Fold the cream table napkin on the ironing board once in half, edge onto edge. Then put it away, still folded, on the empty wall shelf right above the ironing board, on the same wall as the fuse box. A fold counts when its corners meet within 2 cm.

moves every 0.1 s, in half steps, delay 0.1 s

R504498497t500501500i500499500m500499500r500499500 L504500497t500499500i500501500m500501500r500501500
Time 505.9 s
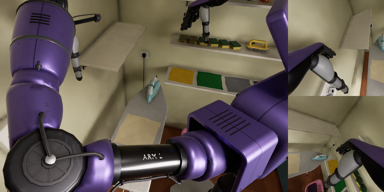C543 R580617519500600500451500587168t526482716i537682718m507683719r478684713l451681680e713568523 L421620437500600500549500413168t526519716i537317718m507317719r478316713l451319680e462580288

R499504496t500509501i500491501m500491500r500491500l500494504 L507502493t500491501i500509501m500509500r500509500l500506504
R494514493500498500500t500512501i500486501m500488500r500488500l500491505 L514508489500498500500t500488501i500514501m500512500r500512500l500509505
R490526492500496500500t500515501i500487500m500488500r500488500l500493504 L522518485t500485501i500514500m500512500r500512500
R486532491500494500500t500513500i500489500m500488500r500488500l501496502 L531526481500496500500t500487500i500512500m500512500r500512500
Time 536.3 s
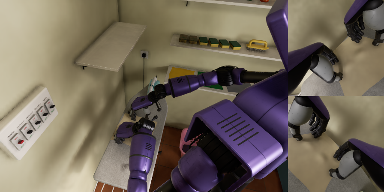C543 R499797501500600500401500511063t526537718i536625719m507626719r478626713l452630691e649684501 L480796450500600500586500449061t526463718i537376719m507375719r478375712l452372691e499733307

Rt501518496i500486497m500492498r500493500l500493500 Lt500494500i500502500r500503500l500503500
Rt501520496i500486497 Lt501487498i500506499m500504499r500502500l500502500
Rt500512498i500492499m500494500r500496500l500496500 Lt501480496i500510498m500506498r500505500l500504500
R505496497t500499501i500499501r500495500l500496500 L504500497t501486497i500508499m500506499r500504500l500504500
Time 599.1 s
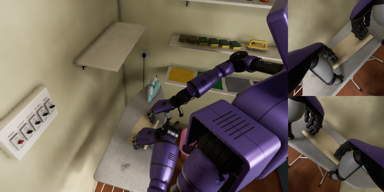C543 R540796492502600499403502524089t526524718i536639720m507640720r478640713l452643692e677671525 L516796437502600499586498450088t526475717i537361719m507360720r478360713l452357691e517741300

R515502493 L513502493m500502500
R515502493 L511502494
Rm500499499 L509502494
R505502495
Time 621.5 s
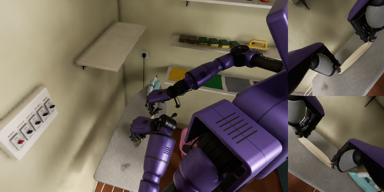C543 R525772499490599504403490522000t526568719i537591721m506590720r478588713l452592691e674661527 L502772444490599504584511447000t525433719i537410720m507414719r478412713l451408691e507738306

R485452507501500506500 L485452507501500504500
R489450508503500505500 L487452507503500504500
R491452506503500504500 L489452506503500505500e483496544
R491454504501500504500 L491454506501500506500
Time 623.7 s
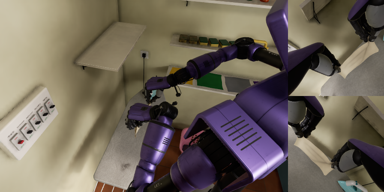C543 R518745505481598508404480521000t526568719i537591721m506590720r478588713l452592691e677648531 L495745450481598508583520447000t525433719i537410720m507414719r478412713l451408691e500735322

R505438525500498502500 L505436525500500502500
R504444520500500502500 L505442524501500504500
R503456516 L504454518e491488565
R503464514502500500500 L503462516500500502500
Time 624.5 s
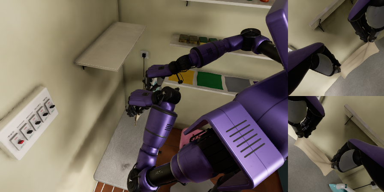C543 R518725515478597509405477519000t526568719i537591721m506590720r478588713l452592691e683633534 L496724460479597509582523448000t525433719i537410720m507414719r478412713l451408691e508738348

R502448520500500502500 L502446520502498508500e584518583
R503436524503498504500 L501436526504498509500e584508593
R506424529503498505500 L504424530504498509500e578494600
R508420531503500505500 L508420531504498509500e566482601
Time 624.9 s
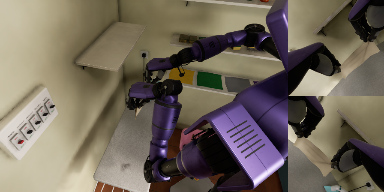C543 R518713521475596510405474519000t526568719i537591721m506590720r478588713l452592691e687626535 L496712465477597510582525449000t525433719i537410720m507414719r478412713l451408691e527743366

R506420529501500506500 L508418529502498512500e554474593
R502424528501500506500 L504420528502498512500e542470585
R500422529503500505500 L502420528504498511500e535466581
R504420528503500505500 L503420526504498509500e530464576
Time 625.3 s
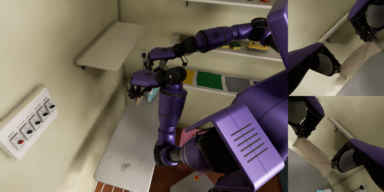C543 R518695528470595511407469518000t526568719i537591721m506590720r478588713l452592691e692617536 L497695472472595511581530450000t525433719i537410720m507414719r478412713l451408691e540738387

R505418525503500505500 L505418524504500509500e525460570
R505418524503500505500 L506416521504500509500e522458567
R504418522503500505500 L506416517506500509500e519456563
R504416520504500507500 L504416518506498509500e514454558
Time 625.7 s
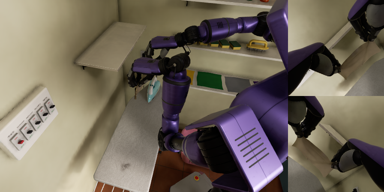C543 R518677535466593513408464517000t526568719i537591721m506590720r478588713l452592691e697608536 L497677479467594512580535450000t525433719i537410720m507414719r478412713l451408691e546728404

R502412518504500507500 L503414516504498511500e509452553
R501410516504500509500 L505410513504500511500
R501410514504500509500 L502410512507500513500
R498412513504500511500 L500412508507500513500
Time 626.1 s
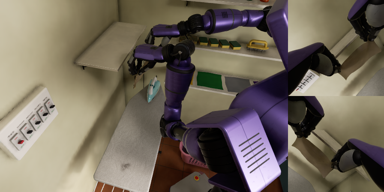C543 R518658540460591515410458515000t526568719i537591721m506590720r478588713l452592691e701600535 L497657484461591514577541452000t525433719i537410720m507414719r478412713l451408691e548716418

R492414512504500511500e489484494 L495416507504500511500
R488416513504500511500 L492416510504500511500
R482418512504500511500 L487422509506500511500e468458523
R476426511504500509500 L479426508506500511500e452464514
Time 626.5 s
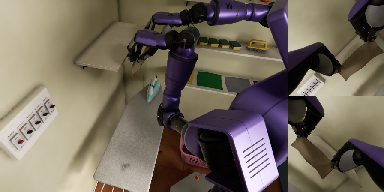C543 R516638544453587517414451514000t526568719i537591721m506589720r478588713l452592691e703594533 L495638487453587517574549453000t525433719i537410720m507414719r478412713l451408691e543702428

R466430513506500511500 L469432510507500513500e433466501
R456436515507502515500 L460440512507500513500e414472487
R448450515505502515500 L449452512509500513500e403480473
R439460519506500517500 L440460514509502514500e411494463
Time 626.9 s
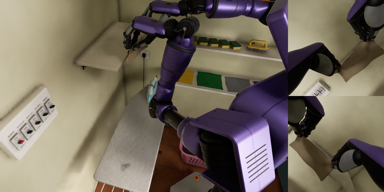C543 R508622548447582519418444512000t526568719i537591721m506589720r478588713l452592691e698590531 L488621491445582519569557455000t525433719i537411720m507414719r478412713l451408691e529691431

R431468520508500519500 L430468516509502514500e422508457
R425478522508502519500 L422472518509502516500
R422486520508502521500 L419480521509502516500
R422494518508502521500 L419490521511502516500
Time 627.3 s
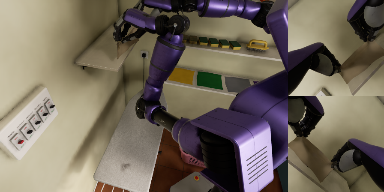C543 R492614553439576521423436509000t526568719i537591721m506589720r478588713l452592691e685593528 L473614496437575521563565458000t525433719i537411720m507414719r478412713l451408691e512687425

R422502518508502519500 L418496519512502518500e456544444
R420506518506502519500 L418504519510502518500
R421514514506502519500 L416512519508502517500
R423520512508502517500 L416516519509502514500
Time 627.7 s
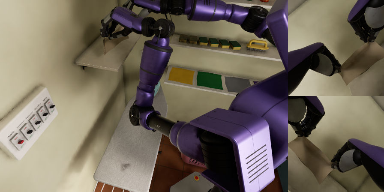C543 R474614558432569523430429506000t526568719i537591721m506589720r478588713l452592691e669599524 L455612502430567524556573460000t525433719i537411720m507414719r478412713l451408691e504692417

R429524511508504517500e393544444 L422518516509502514500
R435522511506504517500 L429520514509502514500
R444520514505504513500 L436518509507502513500
R454512516505506513500 L446516507506500511500e497528466
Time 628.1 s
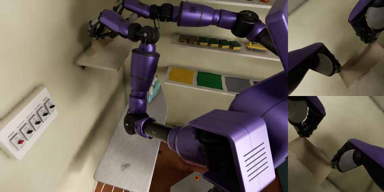C543 R457619562426562524437423504000t526568719i537591721m506589720r478588713l452592691e652602514 L437616507425560527550578463000t525433719i537411720m507414719r478412713l451408691e498698407

R469508508506506511500 L458512506506500511500
R484512503e418552437 L473508506
R495506497503506505500 L484506499503500505500
L491502496
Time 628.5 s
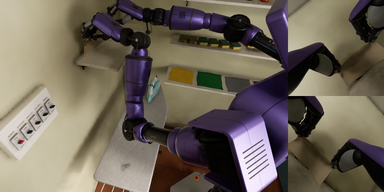C543 R447619567422557526442419502000t526568719i537591721m506589720r478588713l452592691e638605504 L427618509422556529545582465000t525433719i537411720m507414719r478412713l451408691e496702402

R512510489502504502500
hold
hold
hold
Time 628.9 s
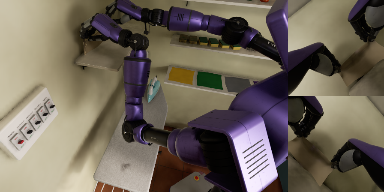C543 R445619567422556527442418502000t526568719i537591721m506589720r478588713l452592691e636607502 L426619509421554529544583465000t525433719i537411720m507414719r478412713l451408691e496703400

hold
hold
hold
hold
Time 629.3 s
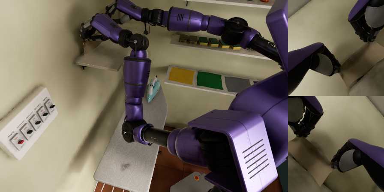C543 R445619567422556527442418502000t526568719i537591721m506589720r478588713l452592691e636607502 L426619510421554529544583465000t525433719i537411720m507414719r478412713l451408691e496703400

hold
hold
hold
hold
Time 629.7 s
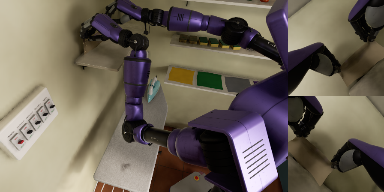C543 R445619567422556527443418502000t526568719i537591721m506589720r478588713l452592691e636607502 L426619509421554529544583465000t525433719i537411720m507414719r478412713l451408691e496703400

hold
R518518490 L502502498
R519524492 L502508500
R519532494 L502514502
R522536496 L505520503
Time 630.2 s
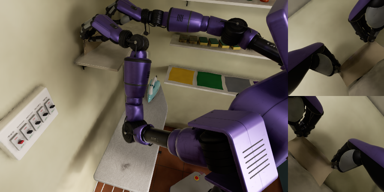C543 R445621567422556527442418502000t526568719i537591721m506589720r478588713l452592691e635608502 L426620510421554529544583465000t525433719i537411720m507414719r478412713l451408691e496704400

R525540495 L509524504
R529540492498502500500e492550502 L513524502
R532542485498502498500 L516522497500500498500
R533542483 L521520494
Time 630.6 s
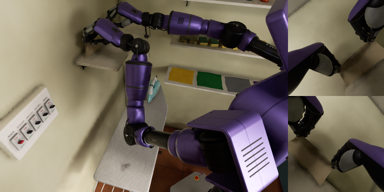C543 R446626568422556528442419502000t526568719i537591721m506589720r478588713l452592691e638614505 L428626511421554529544583465000t525433719i537411720m507414719r478412713l451408691e498707398

R532540479497500496500 L523518491497500496500
R532542477495498495500 L523516491497500495500
R532538475495498495500 L522516489496500493500
R529526474493498495500 L522518489496498491500
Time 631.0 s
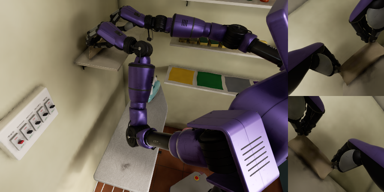C543 R452633568425559529439421503000t526568719i537591721m506589720r478588713l452592691e645620512 L432631510423557529547581464000t525433719i537411720m507414719r478412713l451408691e501710398

R527518474493500495500 L523518491496498493500e491488506
R527506472491498498500 L520518490494498493500e472480493
R524504469491498496500 L516518487494498491500
R522508469493498493500 L518516488496500491500
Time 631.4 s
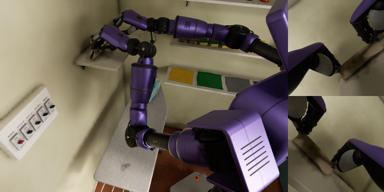C543 R457640567428564528435424504000t526568719i537591721m506589720r478588713l452592691e651622517 L437636509426561528551578463000t525433719i537411720m507414719r478412713l451408691e500710397

R525508470493498493500 L520518490494500491500e507496513
R527508472493498493500 L522518489494500489500
R527506470490498492500 L520518490494500489500
R524504469492498491500 L518518490494498489500
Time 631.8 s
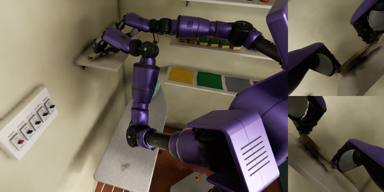C543 R462646566432569526430429506000t526569718i538591721m506589720r478588713l452592691e655617520 L442641508431567527556573461000t525433719i537411720m507414719r478412713l451408691e501711397

R524496467492498491500 L520516488494498489500e492484512
R523492463490498492500 L520514488494498489500e474476501
R519486463491500494500 L518512486496500489500
R516480460491500494500i498485495 L515512485494500489500
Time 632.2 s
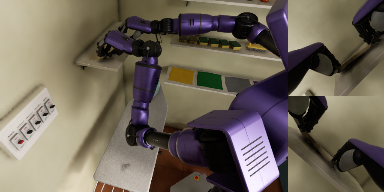C543 R467652566438575525424435508000t527571718i538594721m506590720r478588713l452592691e657606519 L447646507436572525561568459000t526433719i537410720m507414719r478412713l451408691e500709398

R514486460490500492500 L516510487493500487500
R516488468492502491500 L516508487493498487500
R514488467493502493500 L514506487494498489500e504486522
R512492471496502493500e429440412 L512504489494500491500
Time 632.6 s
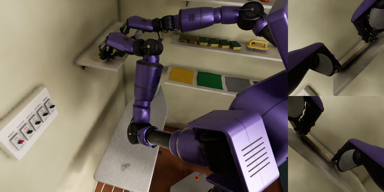C543 R471653564442579521421440510000t528572718i538595722m506591720r478588713l452592691e656590512 L451650505442578522567561457000t525433719i537410720m507414719r478412713l451408691e503709401

R514496477498502492500e431458420 L511502492494500493500
R515504483500502492500e436478436 L507498493
R516516491 L505496495
Rt499511496i498486495m501495497 L504498499500500498500
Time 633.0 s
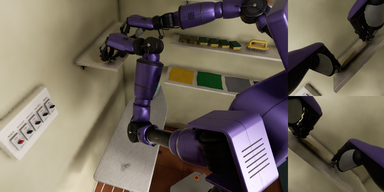C543 R472651561445581519419443511000t528572718i538595722m506590720r478588713l452592691e652579504 L453651504445581521569558456000t525433719i537411720m507414719r478412713l451408691e503708403

Rt499513496i498485495m501494497
R510510498500502498500t500515495i498484495
R509508494t499510497i499487496m501495498
Rt499509497i499488496m500496498
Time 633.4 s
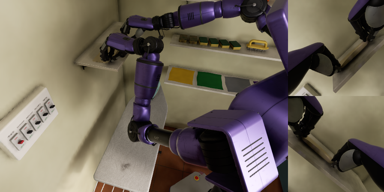C543 R472651562446582519418444512000t528571718i537594722m507590720r478588713l452592691e651577502 L453651504446582520569557456000t525433719i537411720m507414719r478412713l451408691e503707403

R510508498t499509497 L504496497
hold
hold
L502496498
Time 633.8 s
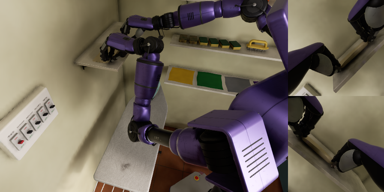C543 R472652562447582519418444512000t527568719i537591720m506589720r478588713l452592691e650576501 L453651504446582520569557456000t525433719i537411720m507414719r478412713l451408691e503707403

hold
L504496497
hold
hold
hold
